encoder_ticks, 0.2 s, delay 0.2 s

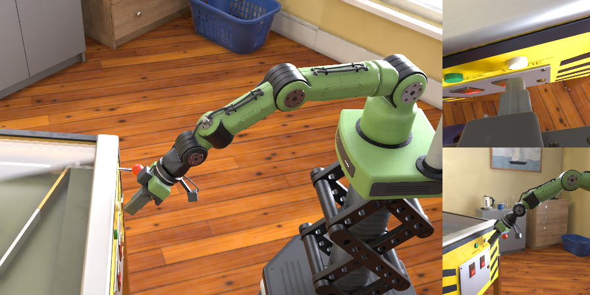R joints -16 76 -2 52 3 11 18, 693 162 845, 65 10 -75, -1 -99 -14, 0. Torso joints 230. Camera 627 1159 1875, -11 -76 -64, -99 10 6
1867,2918,2026,2639,2080,2170,2252,0,230

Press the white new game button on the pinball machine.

1880,2971,2020,2500,2069,2271,2240,0,230
